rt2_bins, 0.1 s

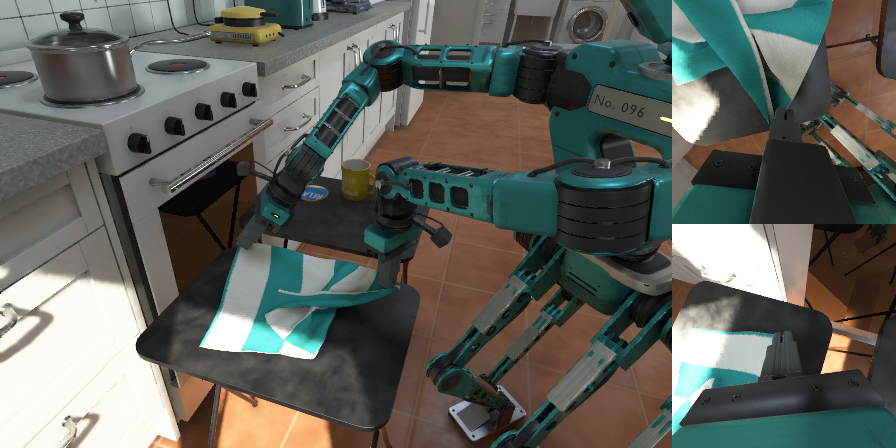R 608 -379 658, 59 -17 -79, -29 -96 -1, 2. L 400 -153 654, 1 -1 -100, -95 -30 -1, 2. Camera 756 357 1160, -37 -76 -53, -90 43 1

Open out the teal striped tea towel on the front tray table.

0 136 130 141 126 123 126 255 131 133 141 128 127 137 255
